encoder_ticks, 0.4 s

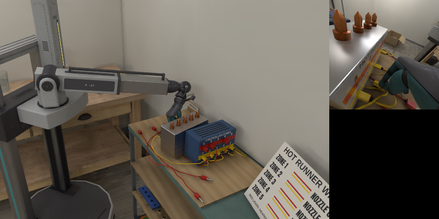R joints -35 82 245 -30 -107 161, 655 283 912, 32 -14 -94, -51 -86 -4, 0, tips 12 53 114, 20 36 113, 3 35 74, -8 30 73, -18 31 66. Torso joints 704. Base. Camera 1206 -1182 1884, -35 80 -48, 92 40 1
1649,2978,245,1705,832,3876,0,12,53,114,20,36,113,3,35,74,-8,30,73,-18,31,66,704,0,0,2048

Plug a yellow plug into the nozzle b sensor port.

1636,2959,232,1675,870,3932,6,13,30,121,15,65,123,6,35,85,-9,31,78,-18,33,69,704,0,0,2048
